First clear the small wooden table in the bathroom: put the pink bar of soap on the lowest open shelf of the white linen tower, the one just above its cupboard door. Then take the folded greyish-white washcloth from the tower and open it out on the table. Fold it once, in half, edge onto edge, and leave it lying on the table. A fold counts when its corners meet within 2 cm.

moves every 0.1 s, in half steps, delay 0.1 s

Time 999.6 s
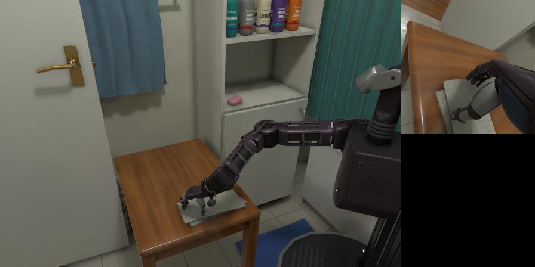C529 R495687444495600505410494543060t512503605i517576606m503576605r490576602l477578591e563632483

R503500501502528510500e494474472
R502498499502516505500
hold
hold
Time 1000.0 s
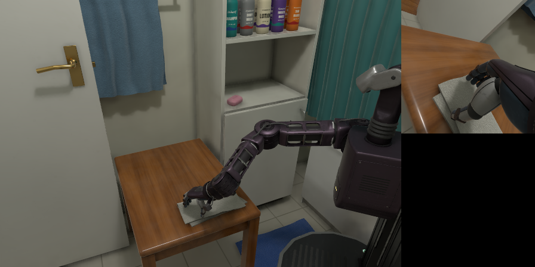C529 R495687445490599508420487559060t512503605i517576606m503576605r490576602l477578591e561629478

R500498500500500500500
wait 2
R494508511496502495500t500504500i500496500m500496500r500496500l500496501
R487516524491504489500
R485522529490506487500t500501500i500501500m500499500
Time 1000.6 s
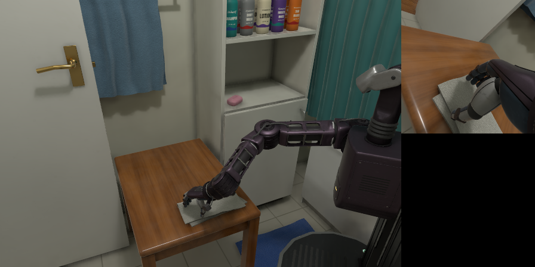C529 R495687445491599507421488560058t512504605i517575606m503575605r490575602l477577591e562629478

R487520525491506491500t500505500i500498500m500499500
R491522515495502494500t500499500i500501500
R496522506t500504500i500498500m500498500
R500516500t500499500m500499500
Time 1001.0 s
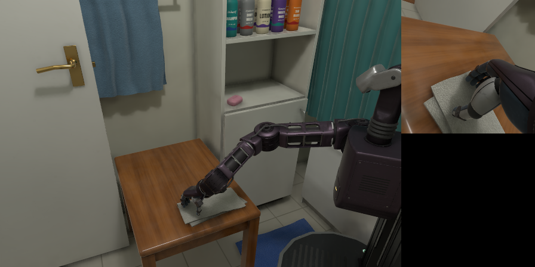C529 R492692450498600501422498563052t513508605i517573606m504572605r490572602l477574592e562632479

hold
hold
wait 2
R502500499
R502502499
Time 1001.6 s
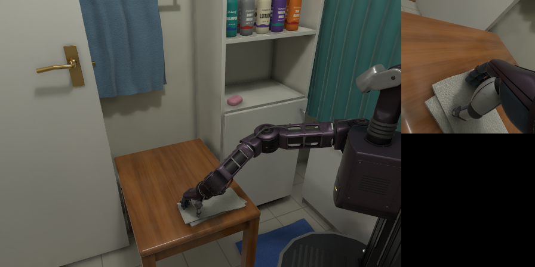C529 R492694450499600501422498562051t513508605i517572606m504571605r490572602l477574592e562633478

R502504499
hold
R500502500
hold
R502502499
Rm500501500
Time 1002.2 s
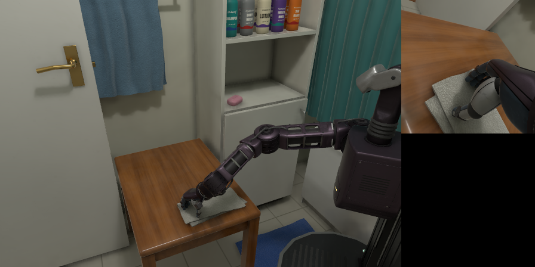C529 R492695450499600501422498562051t513507605i517572606m504571605r490572602l477574592e562634478

hold
Ri501499499
hold
Rt500499499
hold
R500502500500502500500m499500500
Rt499498500
Ri499501501
R502500499499500498500
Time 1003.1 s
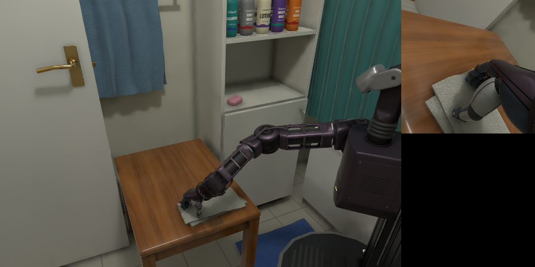C529 R492695450499600501422499563052t512507604i518571605m503571605r490572602l477574592e562634478

Rt500499501
Rm500501501
R500502500
hold
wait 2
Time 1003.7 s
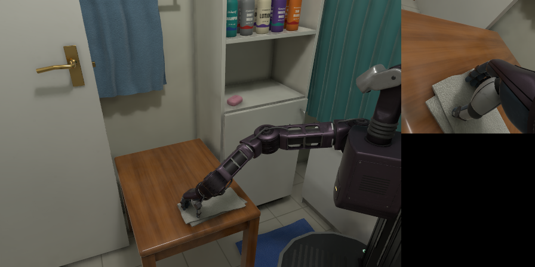C529 R492695450500600500422499563052t512507605i517571606m503572606r490572602l477574592e562634478

hold
R501502497t500510500i500489500m500488500r500488500l500488500
R505502496
R506502495t500510500i500490500m500492500r500493500
R506502495t500499499i500498499m501498499r500494500l500495500
R506502495t501504499i500496499m501497499r500493500l500494500
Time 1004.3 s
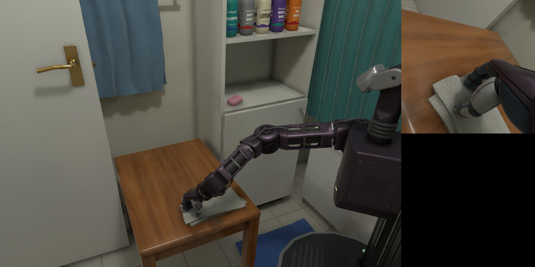C529 R493695450500600500422499563035t512514605i517561606m503563606r490562602l477562592e562634478

R506502495t501509499i500493499m500494499r500493500
R506502495t501512498i500492499m500494499
R506502495t501511498i500494499m500495499r500497500l500498500
R506502495t500509498i500494499m500495499r500496500l500496500
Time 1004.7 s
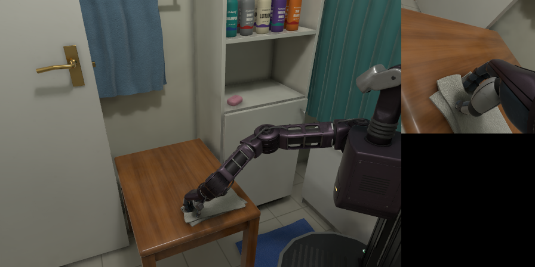C529 R494695449500600500423499563024t513520604i517556605m503558605r490555602l477557592e562634478

Rt500504500i500496500m500496500
R503502497t500500501i500498500r500497500l500497500
Rm500497500r500496500l500497500
Rt500498500i500499500m500497500l500497500
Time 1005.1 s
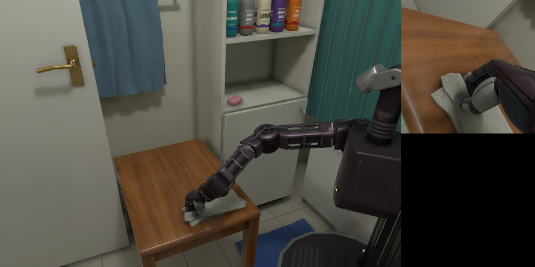C529 R495695449499600500422499563015t513525603i517552605m503555605r490551603l477552592e562634478

Rt500498500r500497499l500497500
hold
Ri500499500m500498500
Rt500505499i500497499m500497499r500499500
Rt500509498i500495499m500496499
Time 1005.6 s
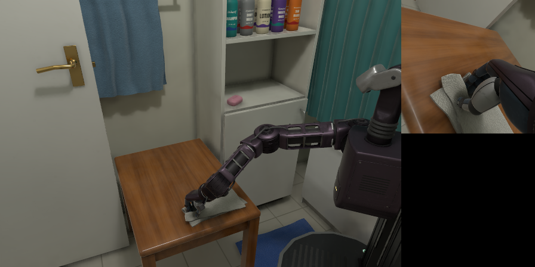C529 R495695449499600501422499563015t513525603i517551604m503553605r490548602l476549592e562634478

Ri500495499m500496499r500499500
R501500497m500496499r500498500l500499500
Rt501506498i500496499
Rm500496500l500498500
Rt501506499i500496499r500498500
Rt500506499
Rt500507499i499495499m500496499r500497499l501499500
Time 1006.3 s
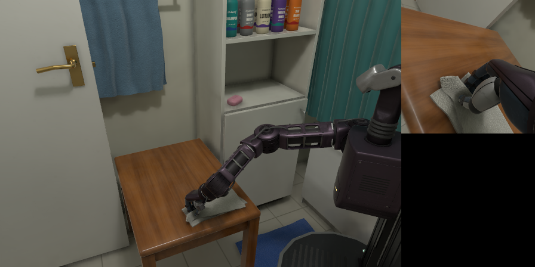C529 R495695449500600501422499563008t513528603i518548604m503550605r489547603l476547592e562634478

Rt500508498l501498500
R500498500i500494499m501495499r500496499
R500490500t501509497i500494498l500498500
R498482501i500494498
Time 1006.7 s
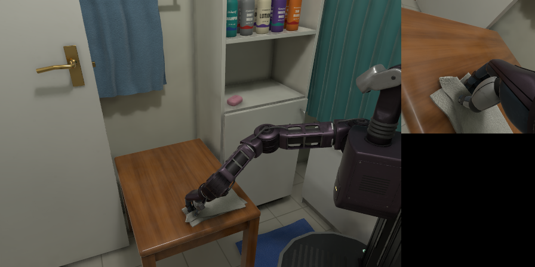C529 R495695449500600500422499563006t513529603i518547605m503548605r489545603l477545592e562633478

R496476502i499494498m500497499r500497499l500498500
R497476503
R499484503t501509497m500498499r501497500
Rt501510497i500493498m500498499
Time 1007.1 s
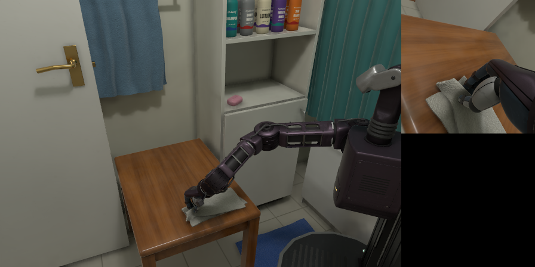C529 R494691449500600500422499563004t513529603i517547605m504546605r489544603l477543592e562631479

hold
Rm500498499r500497499
Rm500497499l500499500
R503500497t501507498i500497499m500501500r500500499l499502501
R505500496t500496500i500508500m500511501r500507500l498510502
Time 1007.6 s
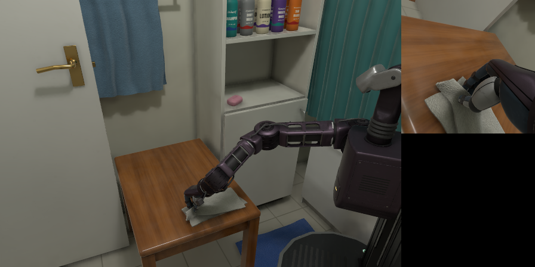C529 R494690449500600500422499563004t513528604i517546605m504545604r489543603l477542592e562631479

R506500495t500485501i500517500m500518501r499521500l499522501
R506500495t500482501i500521500m500520501r500523499l501523499
R506500495t500485501m500514500r501516499
R506500495t500493500r501508499l502508498
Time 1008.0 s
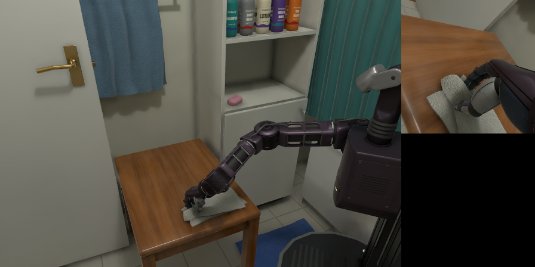C529 R495690448500600500422499563037t513514605i518564606m504565606r489564603l476565593e562631480

R506502495l500504499
R508502494
R508500494l500501500
R506500495
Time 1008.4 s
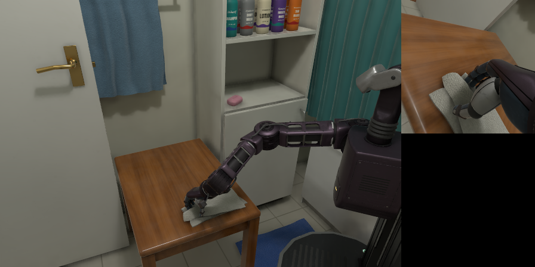C529 R496691447500600500422499563046t513510605i518569605m504569605r489569602l477571592e562631480

R506500495
R507502492
hold
R505500496
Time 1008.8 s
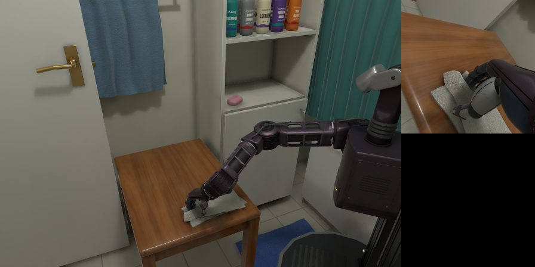C529 R497691446500600500422499563046t513510605i518569605m504569605r489569602l477571592e562631480

hold
hold
R502496499
R502480499
R499464498501498502500
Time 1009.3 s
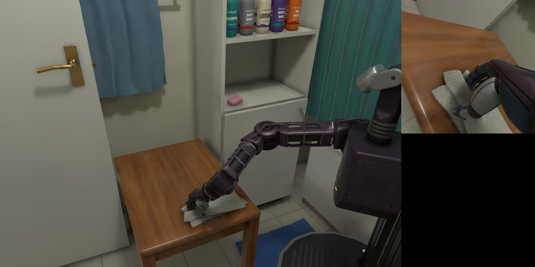C529 R498691446500600500422499563046t513510605i518569605m504569605r489569602l477571592e562630480

R488464497502490504500
R475476494503480507500
R466488493504474509500e500504500
R464496492506470508500e503514501
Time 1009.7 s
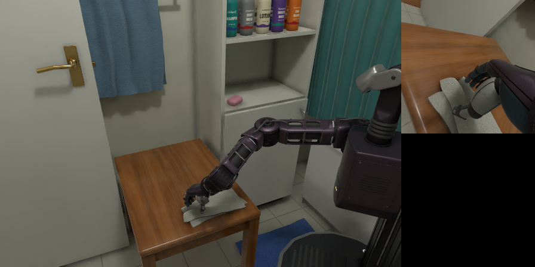C529 R495685446497600501418497558046t513510605i518569605m504569605r489569602l477571592e562627480

R462498493504470509500e503520503
R462498493505470511500e503524503
R464498492505470511500e503526501
R464498494505472511500e501526497
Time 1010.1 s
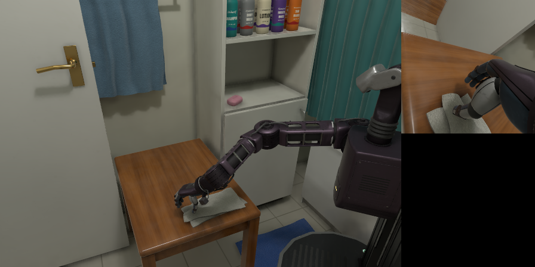C529 R487685444491600503409490540046t513510605i518569605m504569605r489569602l477571592e562631480

R469500494504474509500e501516497
R473500494504478509500e500512496
R483500497e504506500
R495498498
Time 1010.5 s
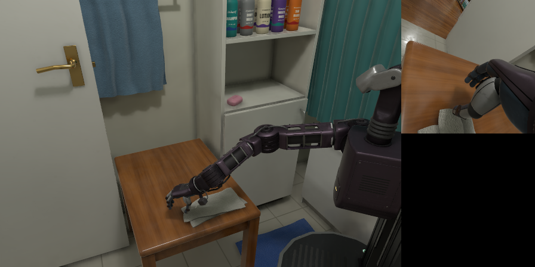C529 R480685443483599505404483521046t513510605i518569605m504569605r489569602l477571592e562635479

hold
hold
hold
R499518498498498501500
R501534497
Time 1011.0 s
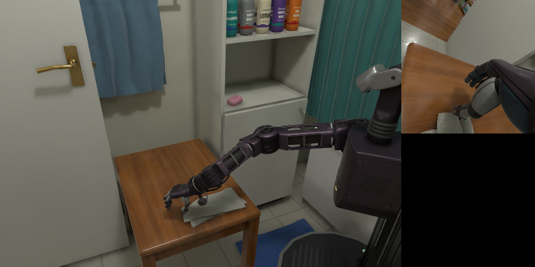C529 R480685443483598504404482520046t513510605i518569605m504569605r489569602l477571592e562635479

R501538497
R501530497
R501524497
R502522499
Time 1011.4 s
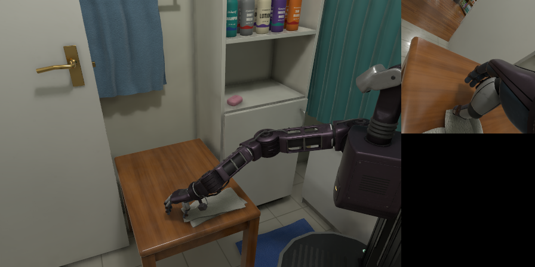C529 R479691443483598504404482520046t513510605i518569605m504569605r489569602l477571592e563639478

hold
R500504500
hold
hold
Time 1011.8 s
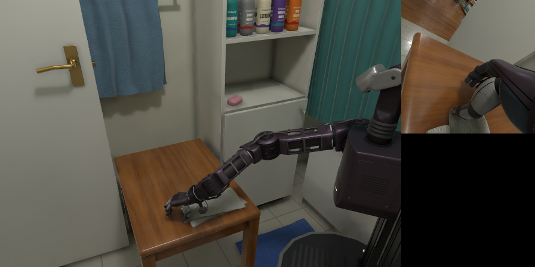C529 R480694443483598503404482520046t513510605i518569605m504569605r489569602l477571592e563640477

hold
hold
hold
Rt500501500
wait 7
R503500497
R505500491
R507500486500500500500t500501500
R508500483
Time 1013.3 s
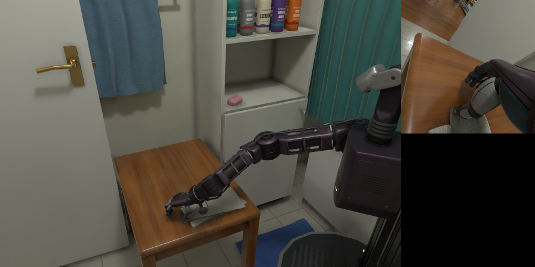C529 R480694442483598503404482520045t512511605i518569605m504569605r489569602l477571592e563640477

R508500483
R506502484t500499500
R506502484
R508500483
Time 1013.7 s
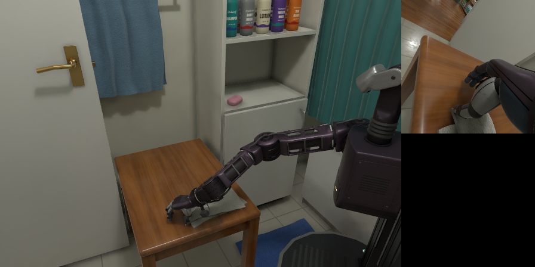C529 R481694439483598503404483520045t512511604i518569605m504569605r489569602l477571592e563640476

R507500486t501498500
hold
hold
Rt502498500
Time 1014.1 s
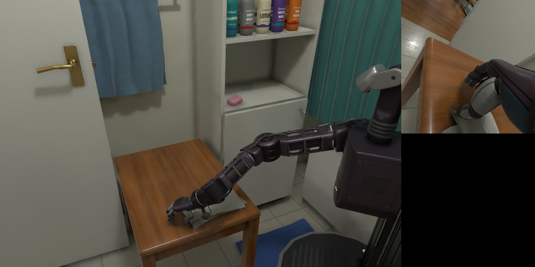C529 R482694437483598503404483520046t512510604i518569605m504569605r489569602l477571592e563640475

hold
R502496499t501500500r500496500l500496500
R502482499t501506500i500497500m500498500r500494500l500494500
R502468499t500501500i500499500m500499500r500498500l500498500
R506462504500492496500t500505500i500497500m500498500r500497500l500497500
R514464507500482489500t500499500i500499500r500502500l500503500
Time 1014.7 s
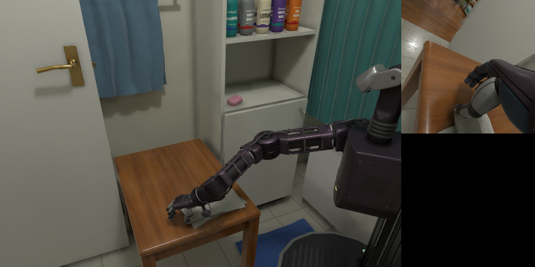C529 R482691437483598503403483519042t513513604i518567605m504568605r489565602l477567592e562639476

R523468512500472480500
R531474515500466476500r500503500
R533476516500464476500
R532478512498466477500
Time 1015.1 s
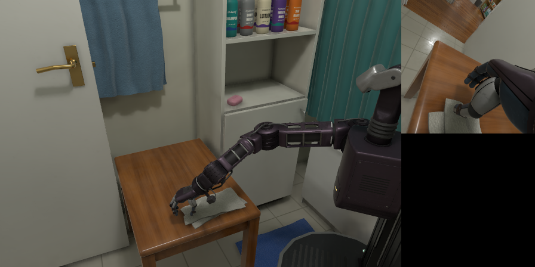C529 R487685439496600501400496500041t513512604i518566605m504567605r489567602l477569592e563633483

R526482508500470480500
R519486507500476485500
R511492506500486491500
hold
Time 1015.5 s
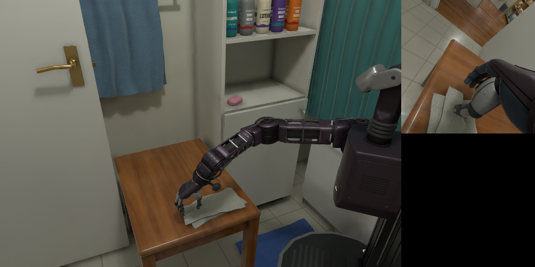C529 R492682441507600501402508481042t513512604i518566605m504567605r489567602l477569592e564630488

hold
hold
R501500502501516502500
R501504506501530502500
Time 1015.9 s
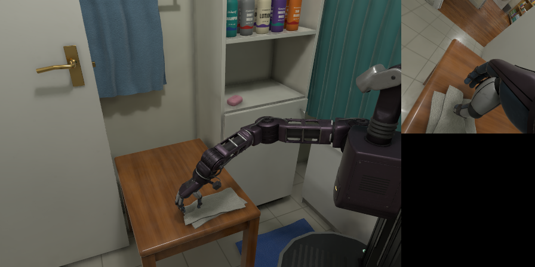C529 R493682442508600501402508481042t513512604i518566605m504567605r489567602l477569592e564630489

R502506510502540504500
R503506512500542504500
R500504511501544506500
R500506511502546505500
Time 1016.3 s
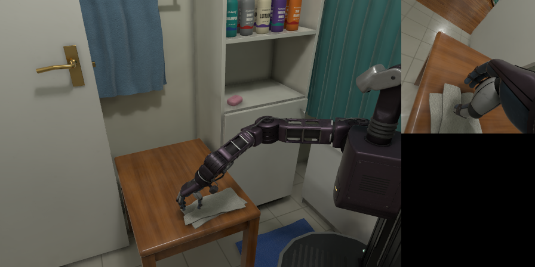C529 R493683444506600499401506508042t513512604i518566605m504567605r489567602l477569592e564630488

R500506511502546505500
R501506513502544504500
R503506512502544504500
R503506512502544504500
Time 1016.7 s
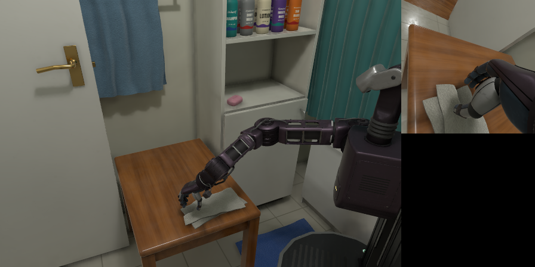C529 R493684446503600499408503538042t513512604i518566605m504567605r489567602l477569592e563630485

R502506510502544505500
R500506511502542505500
R501506508502536504500e497490473
R501506506501528502500e494484472
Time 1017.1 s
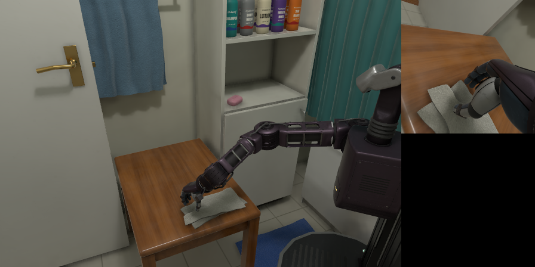C529 R493686449499600500425499566042t513512604i518566605m504567605r489567602l477569592e562631479

R502508504501520502500
R501514502501512502500
R501522502501506502500
R500526500
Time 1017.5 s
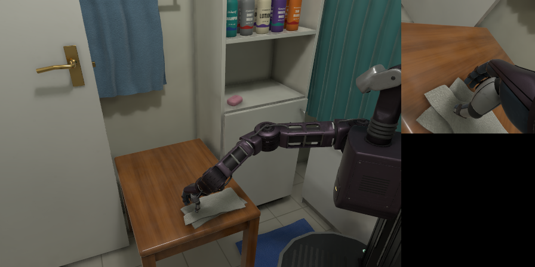C529 R493688450498600500432498573042t513512604i518566605m504567605r489567602l477569592e561630476

R502526499
R502524499
R502516499
hold
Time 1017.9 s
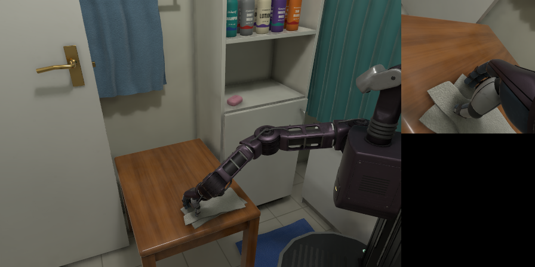C529 R493694450498600500432498573042t513512604i518566605m504567605r489567602l477569592e561633475

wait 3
R502500499
R500502500
R500504500
hold
